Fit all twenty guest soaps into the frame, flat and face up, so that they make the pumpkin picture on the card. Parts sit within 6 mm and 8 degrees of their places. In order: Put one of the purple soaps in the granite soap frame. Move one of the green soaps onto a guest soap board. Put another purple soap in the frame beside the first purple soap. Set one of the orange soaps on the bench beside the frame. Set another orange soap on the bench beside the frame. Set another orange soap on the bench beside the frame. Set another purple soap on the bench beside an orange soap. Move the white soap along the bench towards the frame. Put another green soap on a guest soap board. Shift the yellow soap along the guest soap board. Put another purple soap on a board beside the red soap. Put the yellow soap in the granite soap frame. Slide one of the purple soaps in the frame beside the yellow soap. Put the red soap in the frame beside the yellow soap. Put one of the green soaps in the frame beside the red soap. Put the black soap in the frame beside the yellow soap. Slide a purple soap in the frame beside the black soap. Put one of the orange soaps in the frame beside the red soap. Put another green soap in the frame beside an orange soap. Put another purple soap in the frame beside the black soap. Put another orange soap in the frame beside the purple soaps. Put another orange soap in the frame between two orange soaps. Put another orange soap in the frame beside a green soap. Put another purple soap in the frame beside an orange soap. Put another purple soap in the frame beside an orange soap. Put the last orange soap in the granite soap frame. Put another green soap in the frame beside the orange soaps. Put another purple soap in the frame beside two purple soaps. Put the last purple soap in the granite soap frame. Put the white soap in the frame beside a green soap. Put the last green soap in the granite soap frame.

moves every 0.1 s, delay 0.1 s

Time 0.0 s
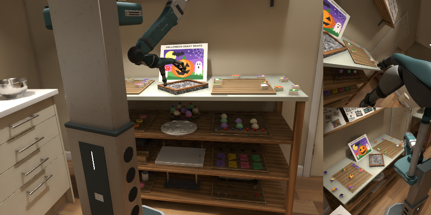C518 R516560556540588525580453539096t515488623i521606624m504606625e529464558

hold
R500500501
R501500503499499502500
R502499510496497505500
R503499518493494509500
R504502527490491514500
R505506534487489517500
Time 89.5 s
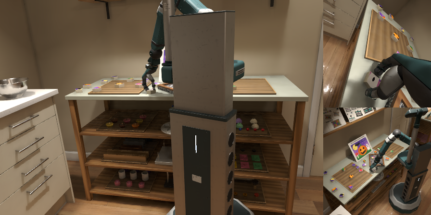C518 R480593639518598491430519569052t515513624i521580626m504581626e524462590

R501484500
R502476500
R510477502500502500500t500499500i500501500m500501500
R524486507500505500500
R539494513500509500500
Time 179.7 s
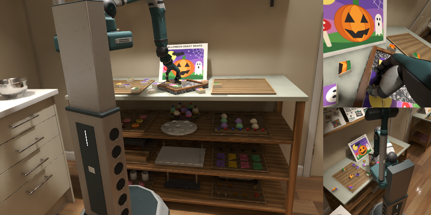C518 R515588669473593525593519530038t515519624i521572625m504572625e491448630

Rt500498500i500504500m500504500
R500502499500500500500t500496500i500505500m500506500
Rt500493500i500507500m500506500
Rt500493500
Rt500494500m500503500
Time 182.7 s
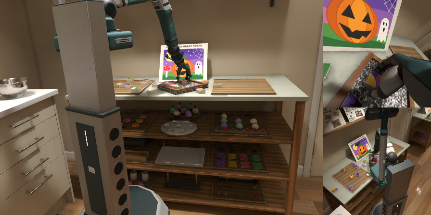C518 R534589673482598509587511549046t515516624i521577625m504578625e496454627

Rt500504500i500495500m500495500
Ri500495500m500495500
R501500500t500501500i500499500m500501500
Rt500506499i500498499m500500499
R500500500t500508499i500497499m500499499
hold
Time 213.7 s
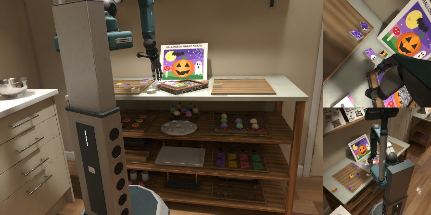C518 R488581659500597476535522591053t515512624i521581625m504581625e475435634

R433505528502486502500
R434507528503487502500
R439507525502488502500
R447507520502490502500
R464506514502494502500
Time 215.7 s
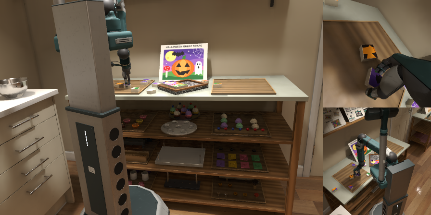C518 R438594678503598481498519598047t515516624i521578625m504577625e440449651

Rt500504500i500495500m500495500
Rt500504500i500495500m500495500
Rt500501500i500499500m500499500
Rt500505499i500498499m500499499
Rt500509499i500496499m500498499
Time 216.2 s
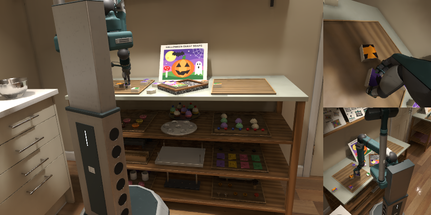C518 R438594678503598482498518598040t515518625i521573625m504573626e440449651

hold
Ri500495500m500496499
R500499500
R500495500
R500490500
R500485500
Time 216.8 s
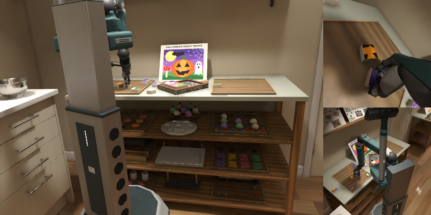C518 R438593678503598482498518598038t515519625i521572626m504573625e440449651

R501484500499503501500
R504490500497511504500
R508496500494519508500
R512500501491530511500
R515501501489539513500
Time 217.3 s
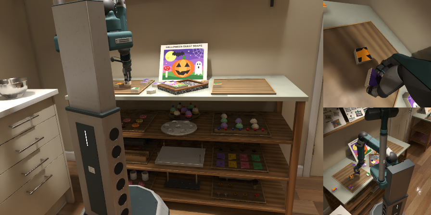C518 R439588678493597478513523596038t515519625i521572626m504573625e442443648

R517501500488544513500
R517501499487545512500
R516501499487546510500
R516501499487546508500
R516500499487545506500
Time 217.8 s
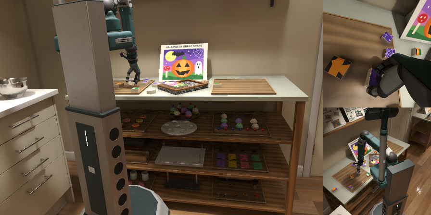C518 R445588678455587478564548560038t515519625i521572626m504573625e449444648

R515499498487545504500
R513499497487544502500
R512499498487542500500
R510500499488537499500
R508500499489530498500
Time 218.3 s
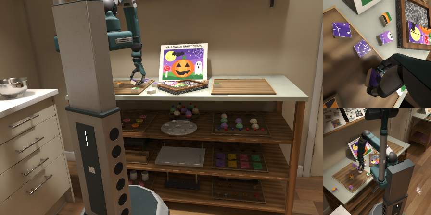C518 R452588678440580505578560481038t515519625i521572626m504573625e454445648

R504500499493520498500
R501500500497510499500
hold
R500499500499500500500
hold
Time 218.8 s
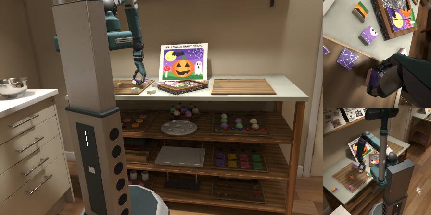C518 R455588678447583518563553444038t515519625i521572626m504573625e455447648

R500500500
hold
R500502500
R500504500t501508499i499495499
R499508500500501500500
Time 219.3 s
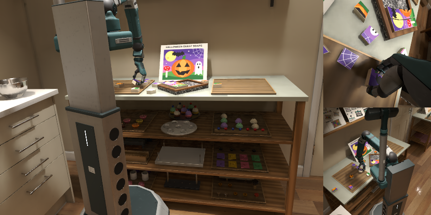C518 R455588678446583517564553444038t515519625i521572626m504573625e455447648

R499511499500502500500t501506499i500496499m500498500
R499509499t500502500i500499500m500499500
R500504500500501500500t500499500i501501500m500501500
R500501500t500497500i500503500m500503500
Rt500495500i500505500m500505500
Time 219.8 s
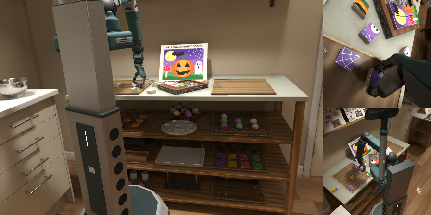C518 R455592678447583518563552442040t515518625i521573626m504573626e455451650

Rt500490500i500512500m500510500
Rt500493500i500513500m500508500
Rt500497500i500513500
R501499499i500513499
R501493499i500513499
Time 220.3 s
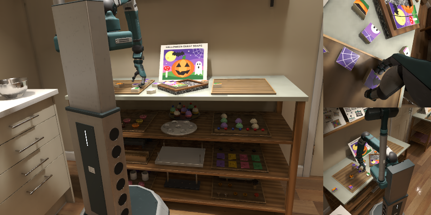C518 R455592678447583518563552442056t515510625i521579625m504583626e455450650

R501486499i500511499
R501478500500499500500i500502500
R501479499502494501500t500499500i500495501
R502488499506486502500i500494501
R502496499510477502500
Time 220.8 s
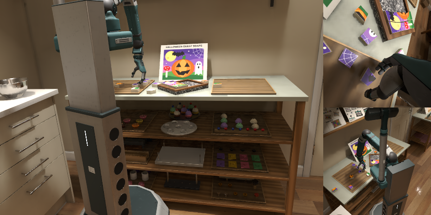C518 R455584678446583517564553445061t515510625i521588625m504583626e455443647

R501499499514467501500i500498500
R501499499517460499500
R500499498517456496500
R500499498517455493500
R499499498517455489500
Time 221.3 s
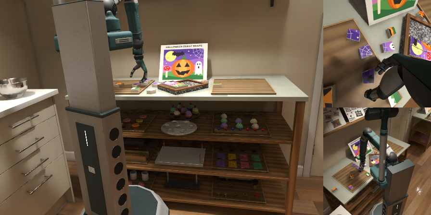C518 R455582676443582498580557518059t515510625i521584625m504583626e456439644

R498499498516455486500
R497500498514455484500
R496501497513458482500
R496503497511464483500
R497504497508473486500
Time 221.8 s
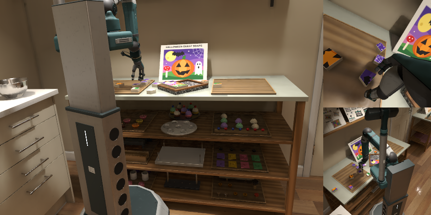C518 R456583675477596487547523585059t515510625i521584625m504584626e455438644

R497503498505484491500
R498502499503493496500
R499501500501498499500
hold
hold
R498501502501502501500
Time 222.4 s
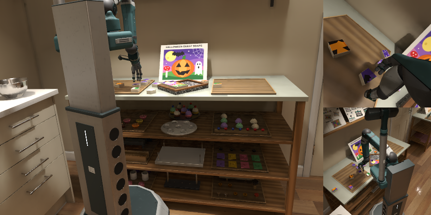C518 R455584674491599490529512595059t515510625i521584625m504584626e454441646

R497502505501504503500
R496508508502507504500
R495514509503508505500
R497519505502505503500
R499520502501502501500t500504500i500495500m500495500
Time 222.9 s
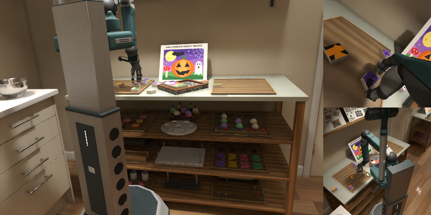C518 R453588677485599494537511592059t515510625i521584625m504584626e453445648

R500513500
R500505500i500495500m500494500
R500502500t500504500i500495500m500494500
Rt500504500i500495500m500494500
Rt500504500i500495500m500494500
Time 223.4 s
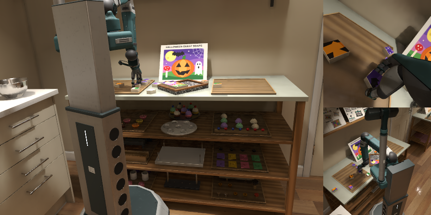C518 R453593678484599495539511592050t515513625i521579625m504578626e453451650

Rt500500499i500495500m500499499
Ri500498500
Rt500505499m500498499
Rt500509499i500497499m500496499
hold
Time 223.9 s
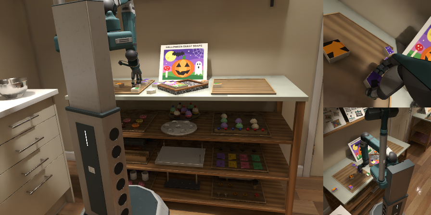C518 R453594678484599495539511592043t515515624i521573625m504574625e453451650

R500499500i500496499m500495499
R500497500
R500495500
R500490499t500507500
R500487499
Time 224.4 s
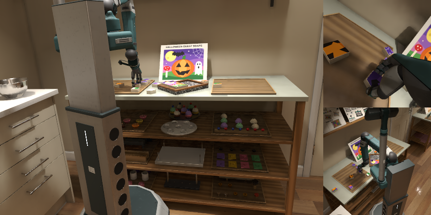C518 R453593678484599495539511592041t515517624i521572625m504573625e453450650

R500488500
R501493500
R501497500
R500499500
hold
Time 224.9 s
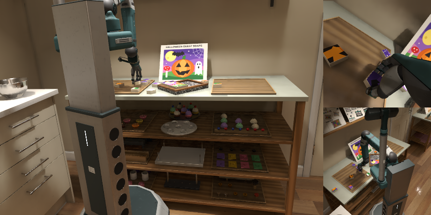C518 R453588678484599495539511592041t515517625i521572625m504573625e453445648

hold
R504499499500501500500
R511498499500503500500
R528494499500506500500
R545490499500510499500
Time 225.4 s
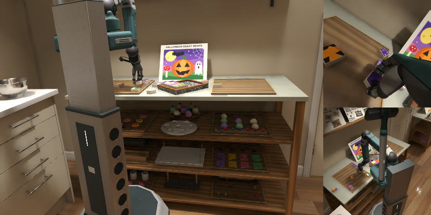C518 R457587678484599496542511590041t515517625i521572625m504573625e455445647

R559487497500512499500
R569487495499514498500
R572489495499514498500
R572492494499513498500
R574496494500513498500
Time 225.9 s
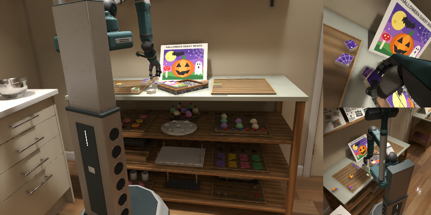C518 R490581676485599498562511578041t515517625i521572625m504573625e473440639

R574499494500512498500
R566500495499510499500
R554500495499508499500
R536500496500505499500
R519501497500502499500
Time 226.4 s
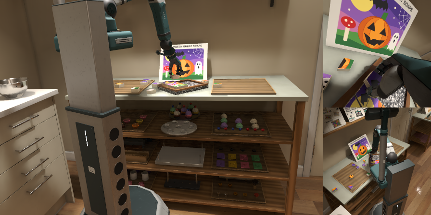C518 R523581673486599500576510564041t515517625i521572625m504573625e489443629

R508501498
R503500499500500499500
hold
hold
R500501500
R499503500
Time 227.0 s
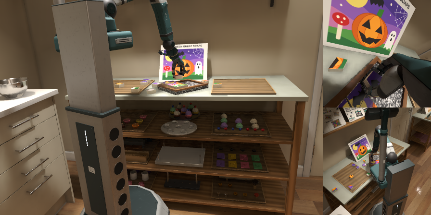C518 R526581672487599500577510564041t515517625i521572625m504573625e491444628

R499508501
R499512501
R499512500500500500500
R499509500
R499506500
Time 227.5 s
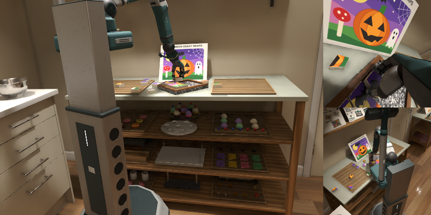C518 R526585673487599500577510564041t515517625i521572625m504573625e492448629

R499503499
R498501499
R498502500
R499502501499500501500
R500502501497500503500
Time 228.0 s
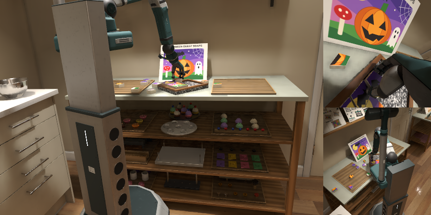C518 R525587673487599500576510564041t515517625i521572625m504573625e492449630

R501504503492501508500t502508499
R502504505488501511500t501506499i500498500m500496499
R502503504492501508500t500502500i500499500m500499500
R501501502t499499500i500501500m500501500
R500500500500500500500t499497500i500503500m500503500
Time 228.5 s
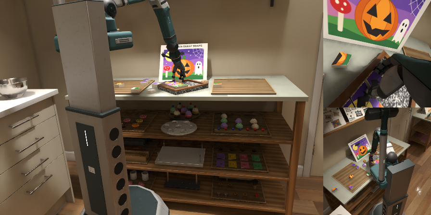C518 R525589674474596488575528560041t515517624i521572625m504573625e493452630

Rt499495500i500505500m500505500
Rt500493500i500509500m500509500
Rt500496500m500507500
hold
hold
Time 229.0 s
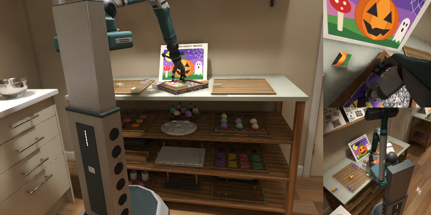C518 R525589674474596487575528560056t514510625i521581625m504582625e493452630

R500494500t501501500
R500488500
R498483501
R494482501t500502500i500499500m500499500
R483488504501499500500t500501500
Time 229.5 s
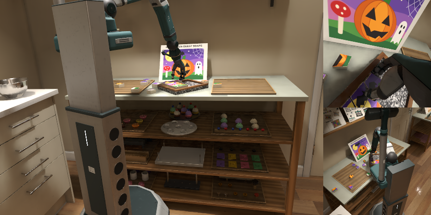C518 R525584674474596488575528560057t515511625i521582625m504583625e492448630

R469496507503498500500
R452500510505498499500
R439501513507497500500
R433501513507496500500
R432501513508495501500
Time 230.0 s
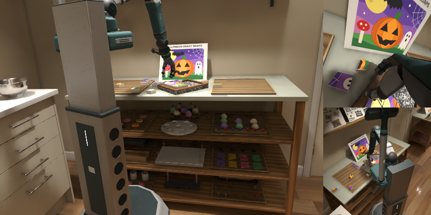C518 R505581679475597494573523565055t515512625i521581625m504582625e482442634

R431501513508494502500
R429501513508493502500
R427500514508493503500
R427500514508493504500
R428500514508493505500
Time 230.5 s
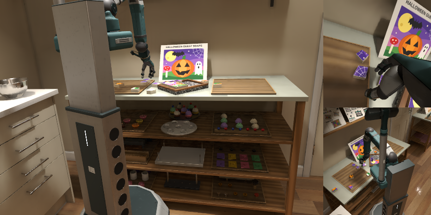C518 R469582686473596505564514576055t515512625i521581625m504582625e462441644

R429500514507493505500
R428501513507492506500
R427502512507492507500
R428502512507493507500
R430503512506493508500
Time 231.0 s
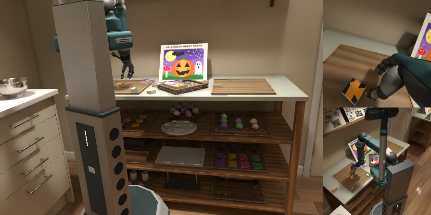C518 R431582695463592514551508586055t515512625i521581625m504582625e438445649

R431505511505494508500
R431506512506494509500
R431507513505494509500
R432508514504495509500
R440507512504496509500
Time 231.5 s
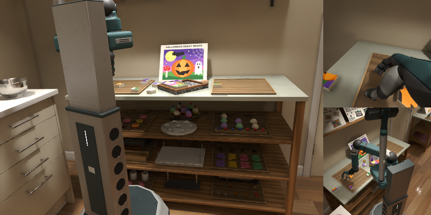C518 R393584702448583517539506592055t515512625i521581625m504582625e416454650

R450505509503497508500
R467503506502498505500
R483502504
R494501502
R498500501500500501500
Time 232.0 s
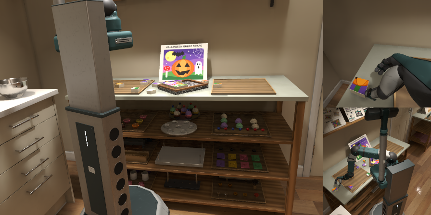C518 R371586707438577518534506594055t515512625i521581625m504582625e405462648

hold
hold
R494500501500499500500
R486502501501498500500
R477508501501497501500
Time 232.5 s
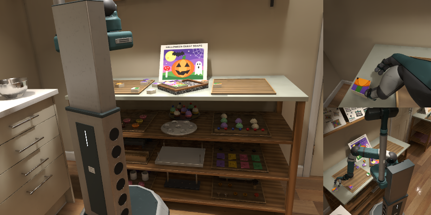C518 R370587707437576518534506594055t515512625i521581625m504582625e404462648

R473514501501497501500
R482518501500498501500
R493519500t500505500i500495500m500495500
R499513499
R500506499i500495500m500495500
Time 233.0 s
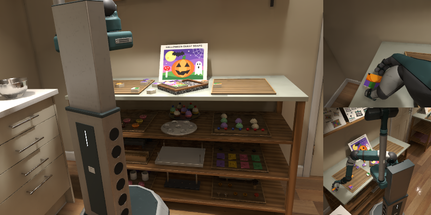C518 R359594708435575515529506596053t515513625i521580625m504581625e400472647

Rt500504500i500495500m500495500
Rt500504500m500495500
Rt500504500i500496500m500495500
Rt500499500i500496500m500499500
Rt500502499i500499500
Rt500507499i500498500m500498499
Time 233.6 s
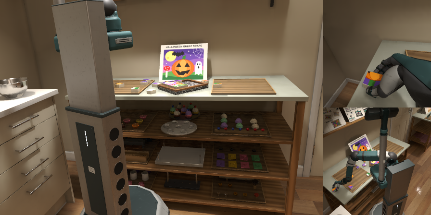C518 R359596708435575515529506596040t515518625i521573625m504574626e400473647

Rt500510498i500497499m500497499
Rt500509499
R500499500t500506499
R500494500i500497500
R500486500
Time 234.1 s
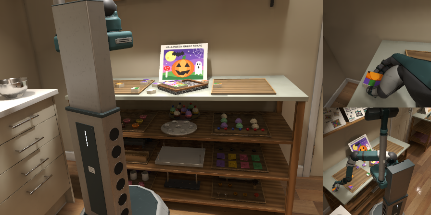C518 R359596708435575515529506596039t515519624i521573625m504574625e400473647

R500475500
R500470500
R503477498
R509488496500501500500t501507499i500496499
R524495490500503500500t501508499
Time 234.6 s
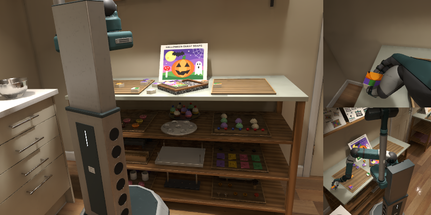C518 R360584708435575515529506595039t515519624i521573625m504574625e400462646

R540498483500505500500i500495499m500496499
R554499478500508500500
R561500474500510500500
R564500472500511500500
R566499472500512500500
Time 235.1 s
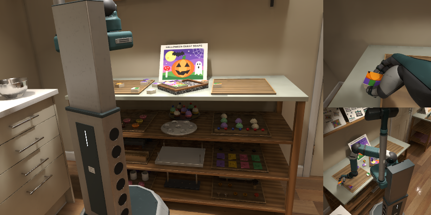C518 R383583698438575523540506591039t516519624i521572625m504573625e410457648

R568499472500513500500
R567501471500514500500
R563504472500514500500
R557506474500514500500
R541512481500510500500
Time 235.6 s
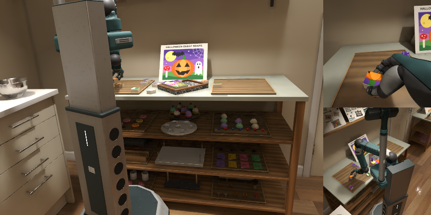C518 R418583682445575538561506579039t516519624i521572625m504573625e430457653

R525517489500506500500
R513514496500503500500t500507499i500496499m500497499
R506508499t500505500i500497500
R502504500
R501501500500500500500m500498500
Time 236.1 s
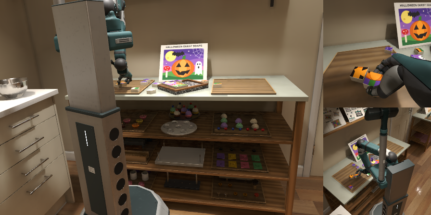C518 R431589676450575543570506571039t515519624i521572625m504573625e439465655

Rt500506499
hold
hold
R500502500
R500504500
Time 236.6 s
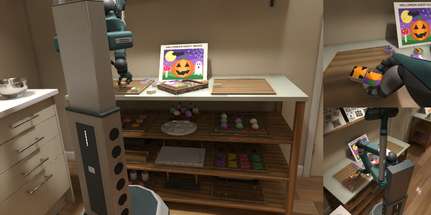C518 R431589677450575543570505571039t515519624i521573626m504574626e439466655

R500507500
R500510500t500504499i500498499
R500508500t500501500i500499500m500499500
R500504500t500499500i500501500m500501500
Rt500497500i500503500m500504500
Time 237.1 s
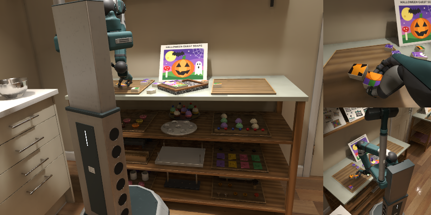C518 R431593677450575543570505571040t515518624i521573625m504574626e439470655

Rt500495500i500505500m500506500
R501500500t500491500i500511500m500510500
Rt500494500i500509500m500507500
Ri500505500
R500499500
